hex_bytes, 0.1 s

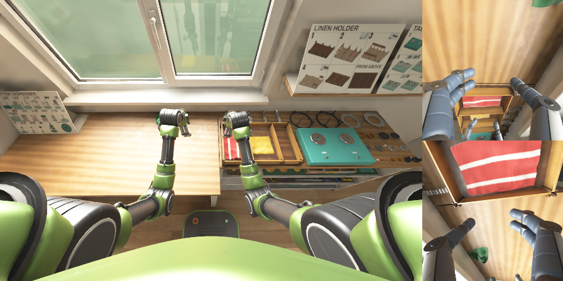R 89 686 502, -16 98 15, -8 14 -99, 60, tips 0 -39 145, 12 38 146, -12 38 146. L -136 665 497, 17 98 14, -4 -13 99, 61, tips 0 40 146, 12 -38 147, -12 -38 147. Base. Head 0 58. Camera 1645, 0 85 53, 100 0 0

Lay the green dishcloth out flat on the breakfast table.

7FB80180080080080084F8008008008008008008008008008057FF7FF80080080084780080080080080080080080080080E9877FB800800
